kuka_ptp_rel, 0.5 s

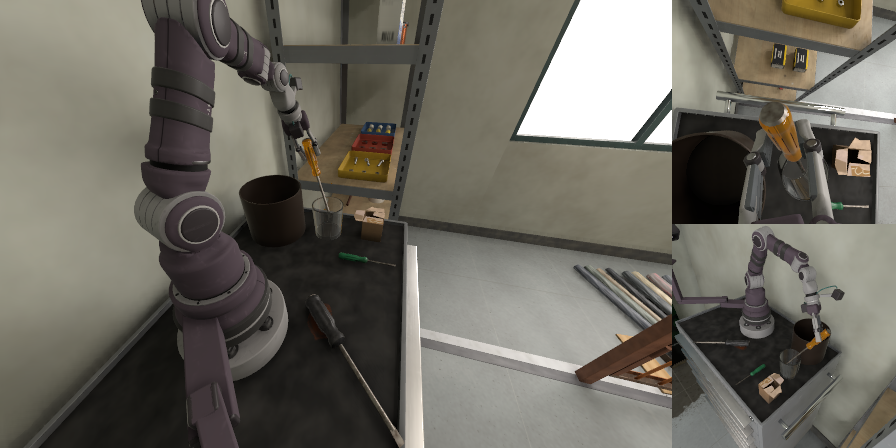R joints -26 20 28 97 21 32 -35, 266 241 1161, 43 29 -86, 87 -41 29, 24. Camera 44 -266 1360, 40 68 -61, 86 -51 0

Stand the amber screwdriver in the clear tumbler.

PTP_REL {A1 1.99, A2 2.21, A3 -0.84, A4 7.86, A5 -2.62, A6 -9.70, A7 0.95}
GRIP(0.0)
